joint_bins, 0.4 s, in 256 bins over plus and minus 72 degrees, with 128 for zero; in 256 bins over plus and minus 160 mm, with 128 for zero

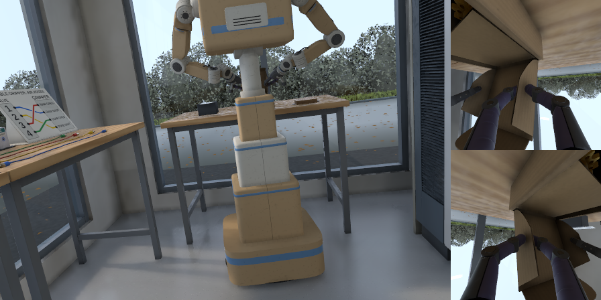R joints 18 45 -88 115 40 -31 -59, 360 -136 961, 76 44 -47, -50 86 0, 0, tips 0 -8 145, 0 9 146. L joints 37 21 -115 105 63 -47 -58, 359 26 962, 77 -44 -47, 49 87 -1, 0, tips 0 6 145, 0 -10 146. Torso joints 661. Base. Camera -1686 169 1004, 98 0 -20, -2 -99 -13

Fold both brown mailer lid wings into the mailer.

122 125 126 120 133 136 126 0 128 128 128 128 128 128 121 126 126 120 131 134 129 0 128 128 128 128 129 128 128 128 128 128
